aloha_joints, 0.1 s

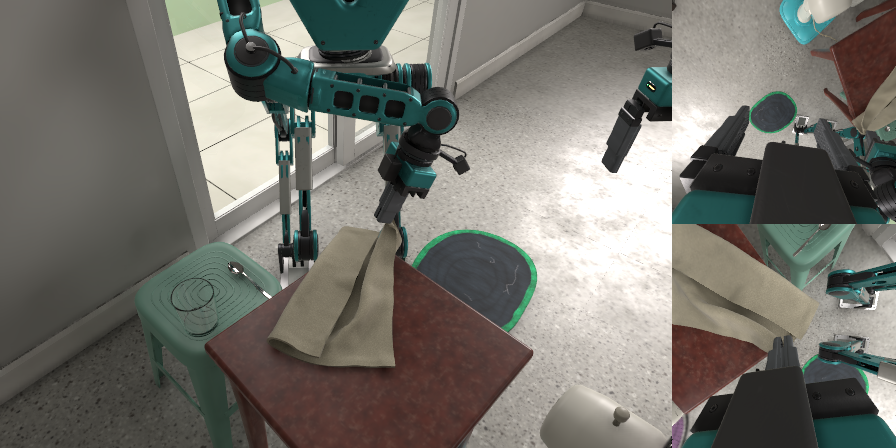R joints 58 -8 -91 70 -130 101 -24, 388 48 583, 10 -34 -94, -97 -25 -1, 2. L joints 88 58 -87 80 89 -91 22, 506 384 775, 0 0 -100, 0 -100 0, 94. Torso joints 17. Camera 1019 -74 1146, -73 4 -68, 5 100 0
[1.534, 1.021, -1.521, 1.399, 1.549, -1.586, 0.379, 1.00, 1.008, -0.135, -1.591, 1.227, -2.278, 1.770, -0.421, 0.02, 0.017]

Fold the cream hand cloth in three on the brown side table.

[1.535, 1.021, -1.521, 1.399, 1.549, -1.586, 0.379, 1.00, 1.021, -0.125, -1.546, 1.216, -2.231, 1.790, -0.315, 0.00, 0.017]
